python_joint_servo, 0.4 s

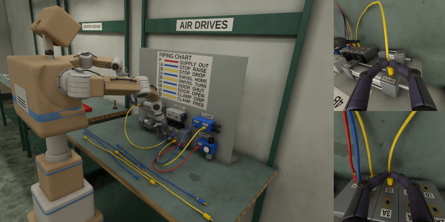R joints 86 7 -121 46 -58 1 46, 559 -252 51, 26 -14 -95, 4 99 -13, 0, tips 0 -8 147, 0 9 147. L joints 100 4 -112 48 -53 30 55, 557 63 207, 16 -42 -89, 6 91 -41, 0, tips 0 8 147, 0 -8 147. Torso joints 591. Base. Camera -334 -1077 631, 70 65 -31, 69 -72 6
right.servo_j([1.504, 0.129, -2.108, 0.805, -1.014, 0.024, 0.809])
right.gripper.move(0.000)
right.move_thumb(0.000, -0.008, 0.147)
right.move_index(0.000, 0.009, 0.147)
left.servo_j([1.752, 0.075, -1.948, 0.842, -0.924, 0.524, 0.957])
left.gripper.move(0.000)
left.move_thumb(0.000, 0.008, 0.147)
left.move_index(0.000, -0.008, 0.147)
torso.move(0.591)
base.move(0.000, 0.000, 0.000)

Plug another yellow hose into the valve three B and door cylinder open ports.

right.servo_j([1.478, 0.056, -2.146, 0.632, -0.993, 0.104, 0.751])
right.move_thumb(0.000, 0.021, 0.128)
right.move_index(0.000, -0.031, 0.119)
left.servo_j([1.740, 0.005, -2.017, 0.687, -0.900, 0.613, 0.929])
left.move_thumb(0.000, -0.021, 0.128)
left.move_index(0.000, 0.032, 0.119)
